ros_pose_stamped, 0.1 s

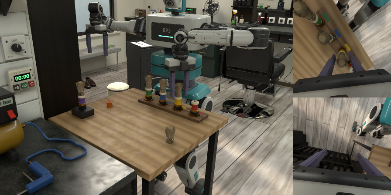R 256 -422 180, 0 0 -100, 0 100 0, 128. L 358 213 94, 0 0 -100, -85 52 0, 54. Base. Camera 1379 803 542, -74 -56 -37, -61 80 0
right_pose: {position: {x: 0.2557, y: -0.4217, z: 0.1798}, orientation: {x: 0.000, y: -1.000, z: 0.000, w: 0.000}}
right_gripper: {position: 0.1280}
left_pose: {position: {x: 0.3583, y: 0.2130, z: 0.0938}, orientation: {x: -0.490, y: 0.872, z: 0.002, w: 0.000}}
left_gripper: {position: 0.0541}
base: {forward: 0.0000, left: 0.0000, turn_left: 0.000}

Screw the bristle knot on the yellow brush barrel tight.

right_pose: {position: {x: 0.2559, y: -0.4217, z: 0.1802}, orientation: {x: 0.000, y: -1.000, z: 0.000, w: 0.000}}
left_pose: {position: {x: 0.3583, y: 0.2130, z: 0.0939}, orientation: {x: -0.656, y: 0.754, z: 0.002, w: 0.000}}
